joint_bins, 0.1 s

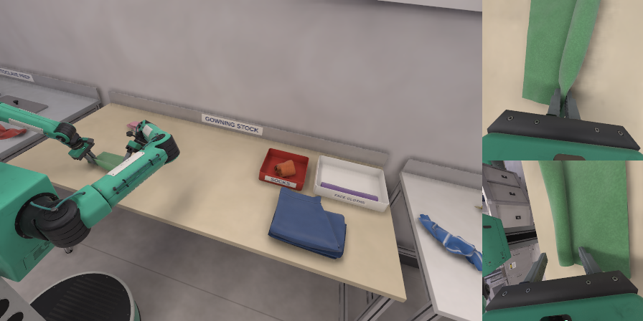R joints 96 18 -114 68 -35 95 -42, 569 -62 47, -69 22 -69, 70 -1 -71, 64. L joints 110 40 -122 117 -98 51 -15, 560 136 26, 27 -21 -94, -96 3 -28, 10. Torso joints 529. Base. Camera -243 -822 901, 76 17 -62, 27 -96 7

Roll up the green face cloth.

131 130 128 133 123 121 128 148 127 126 130 121 145 133 116 16 128 128 128 128
